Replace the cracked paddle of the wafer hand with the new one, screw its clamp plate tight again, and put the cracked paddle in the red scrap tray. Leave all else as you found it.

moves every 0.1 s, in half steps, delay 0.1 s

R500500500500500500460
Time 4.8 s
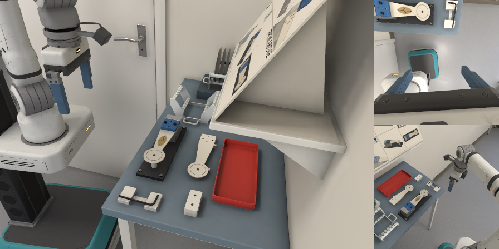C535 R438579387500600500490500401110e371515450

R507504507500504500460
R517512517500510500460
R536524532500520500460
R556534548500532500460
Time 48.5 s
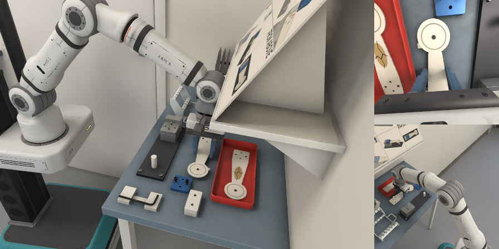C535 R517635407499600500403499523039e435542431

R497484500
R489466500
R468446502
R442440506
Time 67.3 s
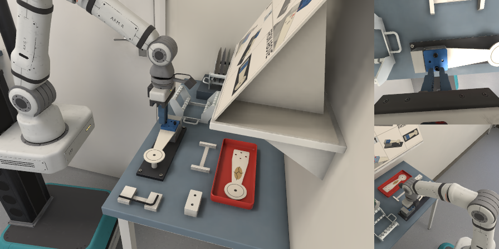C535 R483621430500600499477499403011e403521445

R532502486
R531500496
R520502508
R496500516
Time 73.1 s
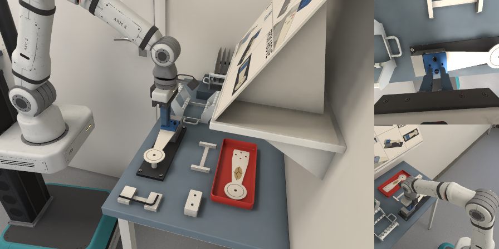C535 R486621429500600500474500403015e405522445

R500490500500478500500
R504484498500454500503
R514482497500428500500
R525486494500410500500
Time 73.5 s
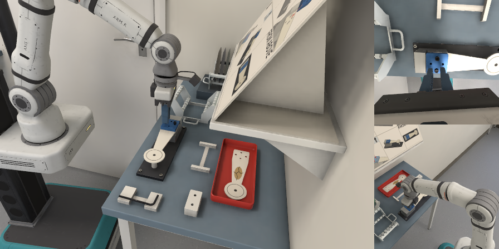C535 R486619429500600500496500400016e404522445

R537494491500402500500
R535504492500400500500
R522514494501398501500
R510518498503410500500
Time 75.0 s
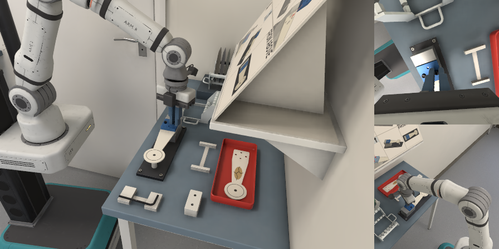C535 R493621427500600500587500451009e411525443

R500500500500624500500
R500500500500624500500
R500500500500624500500
R500500500499616501510
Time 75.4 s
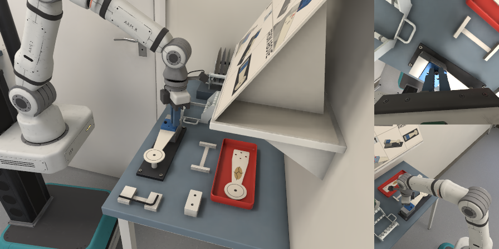C535 R493621427500600500532500405009e411525443

R500500500499578501503
hold
hold
R500500500500500500500
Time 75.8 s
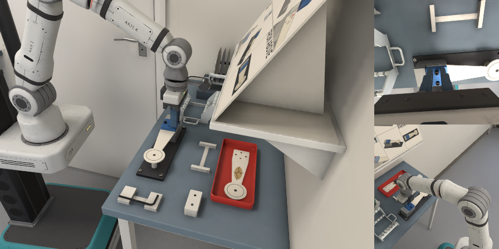C535 R493621427499600500477500403016e411525443

hold
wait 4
R490498502
R483498503
R484498499
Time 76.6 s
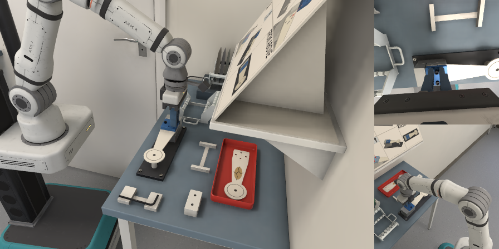C535 R492621427499600500477500403012e411525443

R497500492
R515502487
R529502487
R530502495
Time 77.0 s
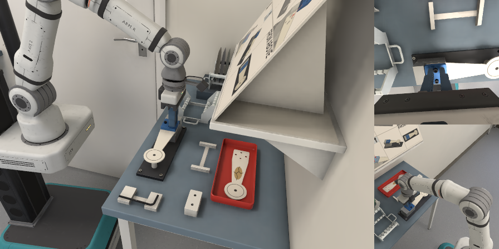C535 R493621427499600501477500403013e410524443

R516500509
R488500516499500499500
R466498515
R468498505
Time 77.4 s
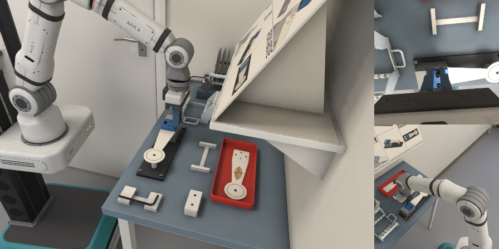C535 R494621427500600500477500403013e412525443

R483498492
R512500484
R532500486
R534500496
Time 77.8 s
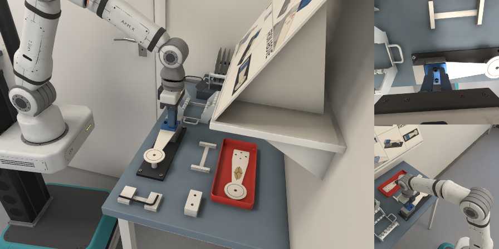C535 R492621427500600500477500403013e410524443

R517500508
R486500517
R466500515
R468500505
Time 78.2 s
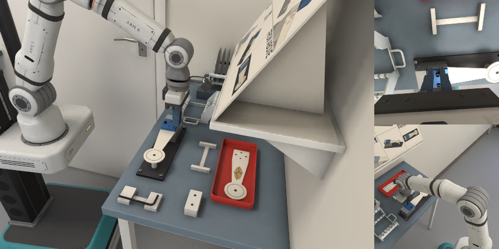C535 R494621428500600499477499403013e412525443

R483498492
R512500484
R532500486
R532500495
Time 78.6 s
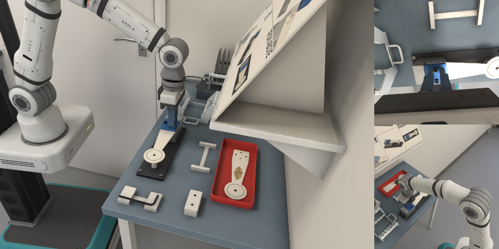C535 R492621427500600500477500403013e410524443

R517500508
R488500516
R466498515
R468498505
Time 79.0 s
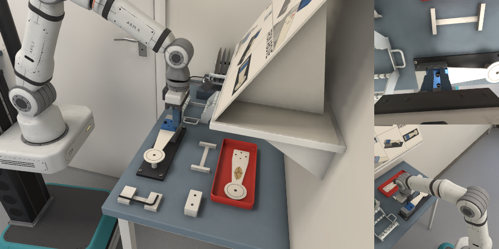C535 R494621427500600500477500403013e412525443

R486498492
R512500484
R531500485
R531500496
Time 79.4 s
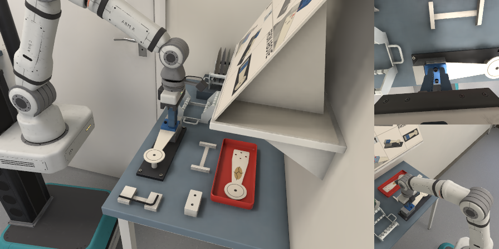C535 R492621427500600500477500403013e410524443

R516500509
R488500516
R468500514
R468498505
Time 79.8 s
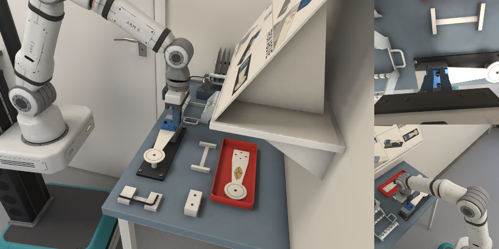C535 R494621427500600499477499403013e412525443

R483498492
R512498484
R532500486
R532502495
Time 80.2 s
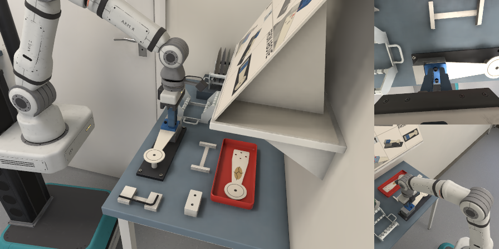C535 R492621427500600500477500403013e410524443

R517502508
R488500516
R466498515
R468498505
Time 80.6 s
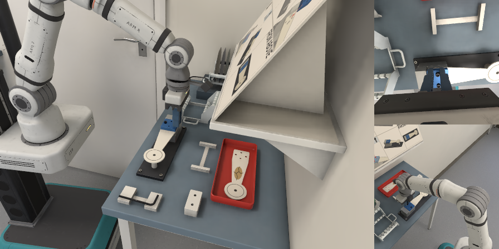C535 R494621427500600500477500403013e412525443

R483498492
R514500483
R532500486
R532500495
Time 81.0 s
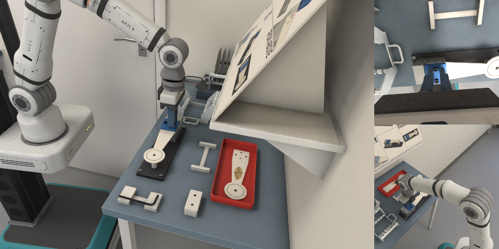C535 R491621427500600500477500403013e410524443

R517500508
R498500514
R485500513
hold
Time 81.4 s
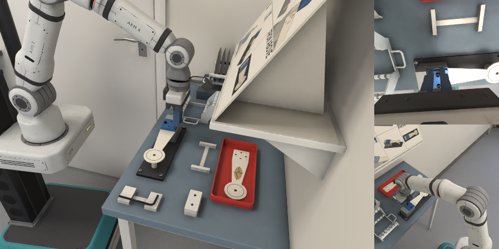C535 R495621427500600500477500403013e413526443

hold
R499498507
hold
hold
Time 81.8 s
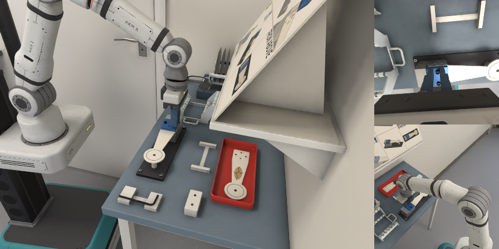C535 R494621428500600499477499403013e411525444

hold
hold
R490498510
R482498510
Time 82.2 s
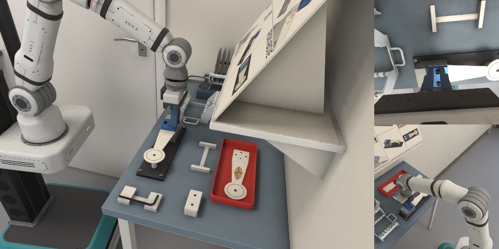C535 R494621428500600499477499403013e411525444

R482498502
R490498490
R514500483
R531500485
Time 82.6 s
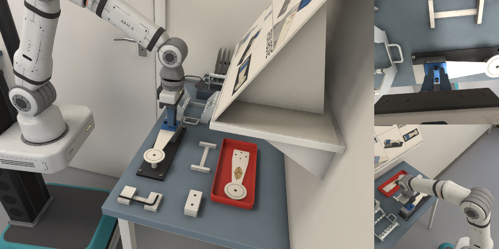C535 R491621427500600500477500403013e409524444

R532500498
R517500508
R488500516
R468500514
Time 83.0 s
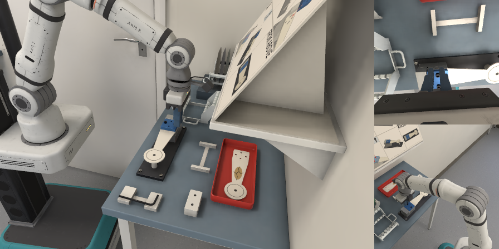C535 R496621427500600500477500403013e413526443

R468500505
R479500493
R509500484
R534500485
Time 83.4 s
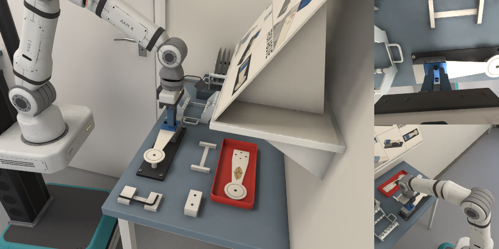C535 R491621427500600500477500403013e409524444

R531500496
R516500509
R489500517
R469498515
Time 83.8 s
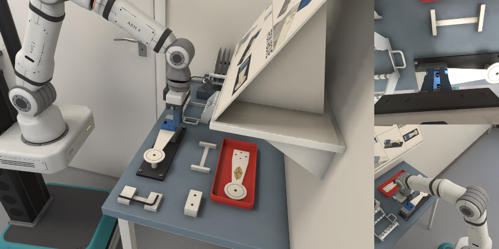C535 R496621427500600500477500403013e413526443

R468498505
R479498493
R498498487
R515500490
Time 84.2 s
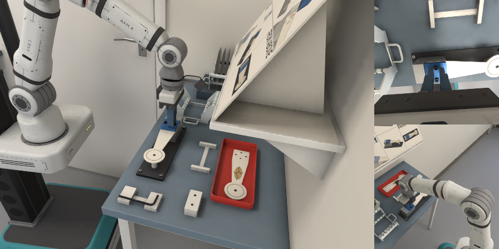C535 R491621427500600500477500403013e409524444

R517500494
R511500500
R503500503
hold
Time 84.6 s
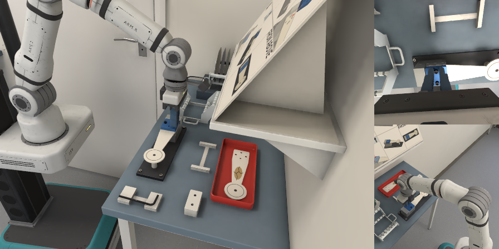C535 R493621427500600500477500403012e411525443

hold
hold
R500500500500500500488
hold
hold
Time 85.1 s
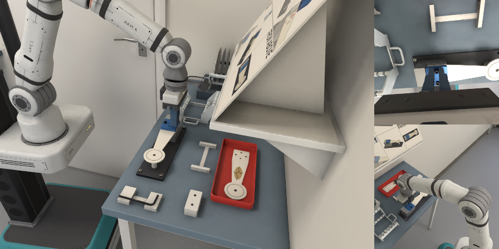C535 R493621427500600500477500403009e411525443

hold
R500500500500516500500
R500500500500542500500
R500500500500562500500
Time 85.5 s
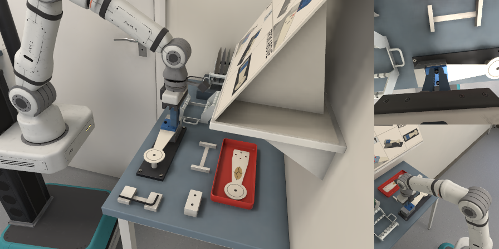C535 R493621427500600500470500405008e411525443

R500500500500570500500
R500500500500572500500
R500500500500572500500
R500500500500486500500
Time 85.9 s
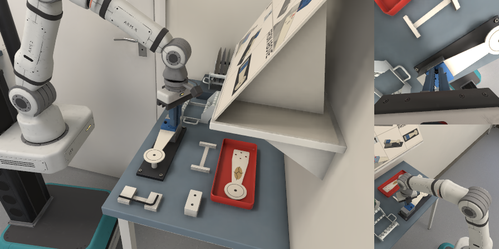C535 R493621427500600500429500429007e411525443

hold
hold
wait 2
R500500500500500500510
R500500500500500500508
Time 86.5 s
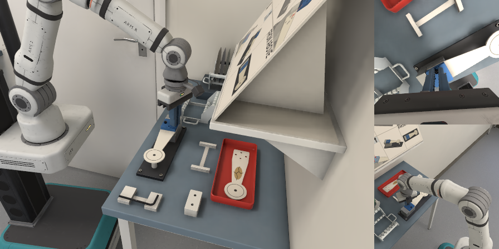C535 R493621427500600500438500421007e411525443

hold
hold
R500498500500502500500
R500490500500516500500
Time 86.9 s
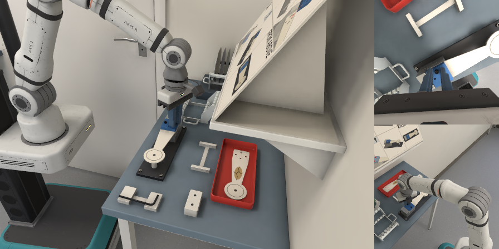C535 R493621427500600500438500421015e411525443

R499482499500530500495
R497474494501546499500
R495474485506554500500
R489482462513558498500
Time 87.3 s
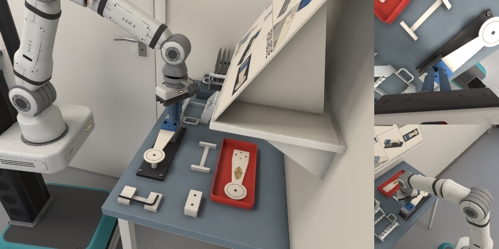C535 R493618427501600501422501438010e410524443

R483494440521558498500
R474498417530568501500
R471496403537576502500
R469496393540582507500
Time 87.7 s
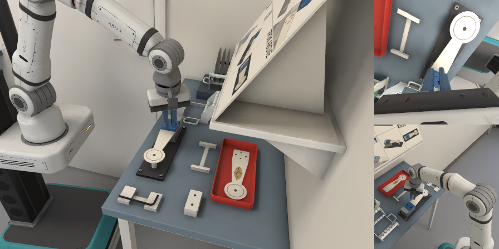C535 R489616414504599517403508478010e408524437

R468496392543582513500
R469496393546580519500
R470498395546578521500
R469502399545578529500
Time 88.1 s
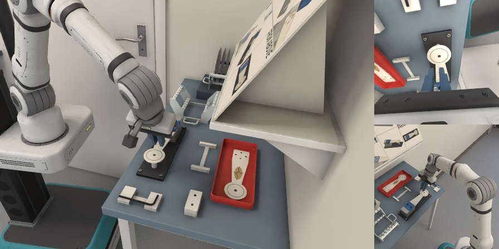C535 R483615392511590542406496535010e408528423

R471512406545576534500
R474524414545574540500
R477534420544572547500
R478542427544572553500
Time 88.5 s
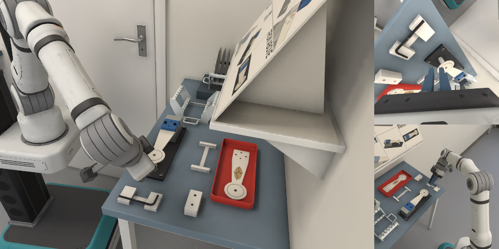C535 R478618374518578560441459570010e411537405

R480548431541568556500
R481548438538562553500
R484542447534552549500
R488532461525538538500
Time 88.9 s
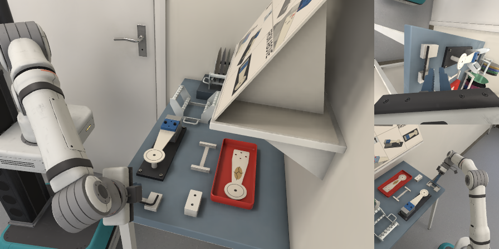C535 R474627360521566572496427568010e413551389

R491520475518524525500
R496508490509512511500
R498502496
hold
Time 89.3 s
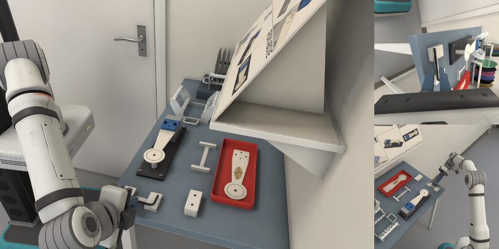C535 R473630355523561576518421559010e413558382

R500500500
hold
R503504506499498501500
R507510513499494501500
R512516520
R510518521500496500500
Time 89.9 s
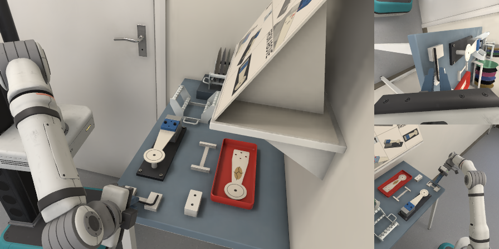C535 R473631356521562576517422560010e414558382

R506512517
hold
R499500501
hold
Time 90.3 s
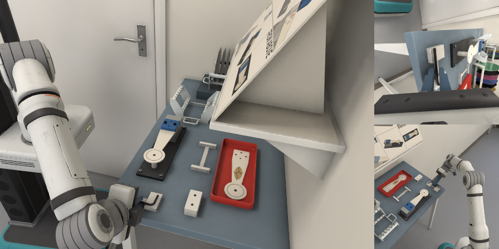C535 R475634360520562576516422560010e415558383

hold
R500500500
R501502501
R502502504
R502504504
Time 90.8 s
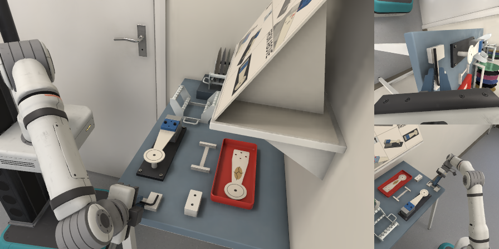C535 R475634360520562576516422560010e415558383

R502502504
R502504504
R500500500
hold
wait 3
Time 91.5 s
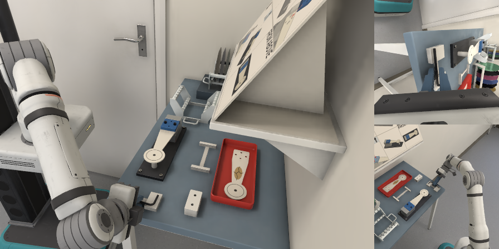C535 R475634360520562576516422560010e415558384

hold
R500500500500500500489
hold
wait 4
R499484501499498499500
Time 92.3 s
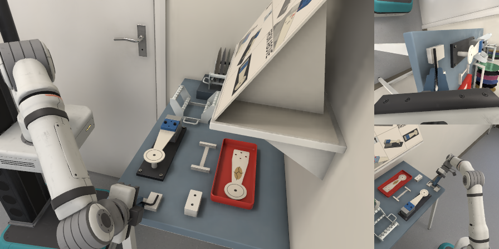C535 R475634360520562576516422560004e415558384

R500468506497494494500
R502456518487478482500
R506456531477460469500
R508460544469444460500
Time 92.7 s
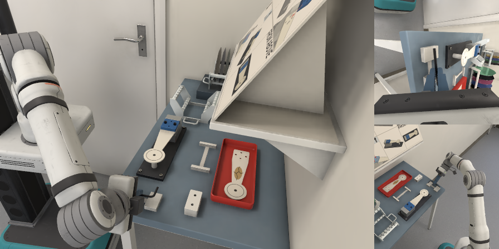C535 R475628362518565574504424565004e415555386

R510468548466434457500
R508472549469428457500
R508472549471426458500
R508472549474424461500
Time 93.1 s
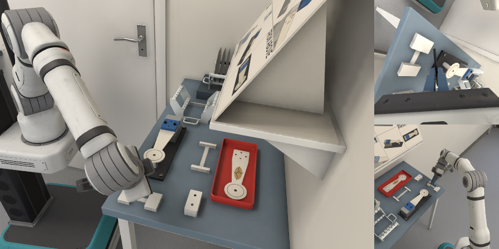C535 R477622372507576564452446569004e415545397

R508470549476422464500
R510472551479420467500
R508472549482418469500
R508472549485416472500
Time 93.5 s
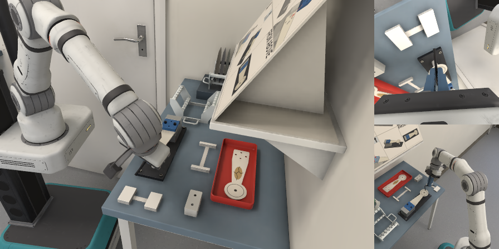C535 R479616382495586551411473537004e416538408

R510476548488414475500
R510480548492412476500
R508484546495412479500
R507486545500410483500
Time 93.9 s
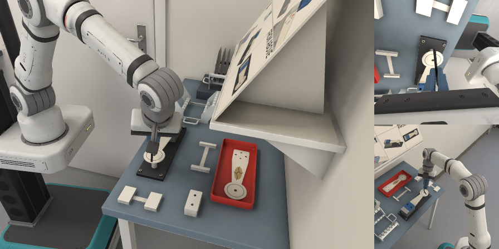C535 R480612392484591538402491480004e416534418

R508488546501410484500
R508492546505408486500
R508494546508408488500
R507498545511408491500
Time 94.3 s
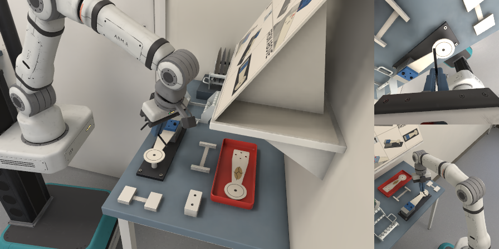C535 R481610401473593525433501426004e418532425

R510498545514408494500
R507500545517408497500
R508502544518408498500
R508502544521408501500
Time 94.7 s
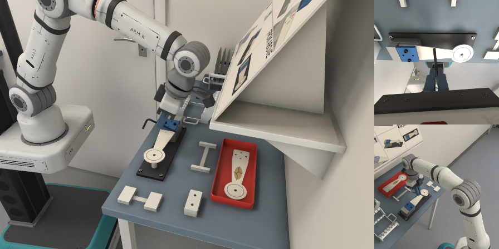C535 R483610409465592515482510402004e420532431

R508500544524408504500
R510500545526410508500
R507502545527410509500
R507500545529412511500
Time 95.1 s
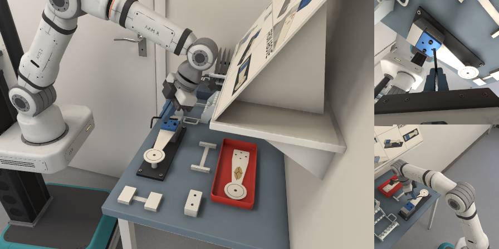C535 R485610419455589503549528418004e424533437

R508500544531412513500
R510500545533414518500
R510500545536414520500
R507500542535420522500
